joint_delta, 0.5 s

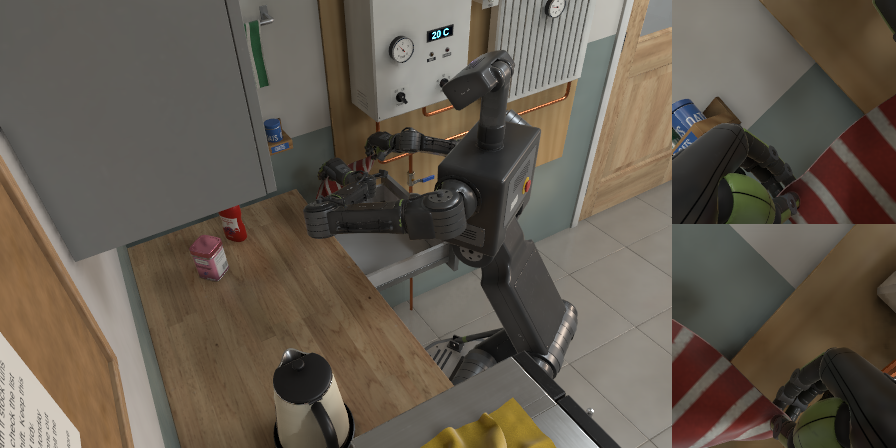R joints 33 37 -41 126 -6 -94 57, 516 -223 1007, 41 -18 -89, 86 -24 45, 0, tips 15 45 122, 21 58 125, 4 57 125, -13 53 122, -27 55 109. L joints 79 20 -105 101 -11 -65 98, 582 -49 1007, 67 -17 -72, -66 29 -69, 0, tips 17 -43 123, 21 -57 125, 4 -56 126, -13 -51 122, -28 -52 110. Torso joints 465. Base. Camera -355 1132 2002, 49 -61 -62, -82 -56 -9

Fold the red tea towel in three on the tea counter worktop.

R475467476475432439537500t502512495i499490496m500496498r500500500l500500500 L470484479461454521528500t501485494i499511496m500505498r500499500l500499500 B500500500
